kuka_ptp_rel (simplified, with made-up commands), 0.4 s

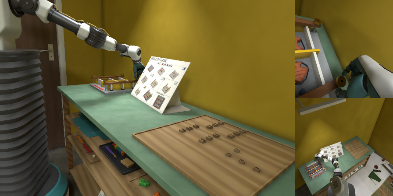R joints 3 65 62 72 -43 -10, 390 -713 876, 0 -1 -100, 95 -32 0, 21, tips 15 22 124, 15 72 126, 6 44 74, -10 41 66, -22 40 59. Torso joints 395. Base. Camera -1048 -721 1126, 96 -5 -27, -4 -100 5

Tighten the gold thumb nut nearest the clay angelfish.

PTP_REL {A1 0.06, A2 -0.02, A3 -0.05, A4 0.00, A5 -0.03, A6 -0.06}
GRIP(12.8)
SET_thumb({thumb_x -0.2, thumb_y 5.1, thumb_z 0.0})
SET_index({index_x 0.2, index_y -6.0, index_z 0.0})
SET_little({little_x 0.4, little_y -1.1, little_z 1.0})
